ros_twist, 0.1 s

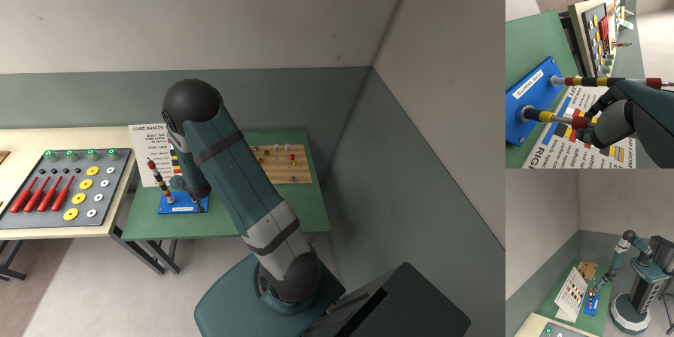R 579 34 893, 46 -44 -77, 69 72 0, 8, tips 15 31 124, 15 64 125, 7 44 66. Base. Head -36 52. Camera 2 129 1645, 50 -36 -78, -58 -81 0

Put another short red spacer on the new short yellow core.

twist: {linear: {x: 0.001, y: 0.000, z: -0.125}, angular: {x: 0.00, y: 0.00, z: 0.00}}
gripper: {position: 0.000}
thumb: {thumb_x: 0.000, thumb_y: 0.000, thumb_z: 0.000}
index: {index_x: 0.000, index_y: 0.000, index_z: 0.000}
middle: {middle_x: 0.000, middle_y: 0.000, middle_z: 0.000}
cmd_vel: {linear: {x: 0.000, y: 0.000}, angular: {z: 0.00}}
head: {pan: 0.00, tilt: 0.00}
